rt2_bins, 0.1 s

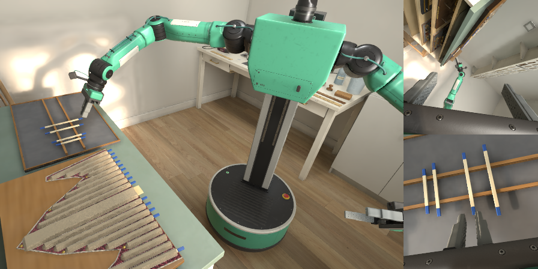R 555 -723 76, 45 -22 -87, -44 -90 0, 16. L 566 335 127, 26 -96 -8, 57 8 82, 110. Base. Camera 1128 102 628, -75 -33 -57, -46 89 8

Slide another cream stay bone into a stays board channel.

0 124 116 123 128 128 129 218 128 128 128 128 128 128 0 128 128 128
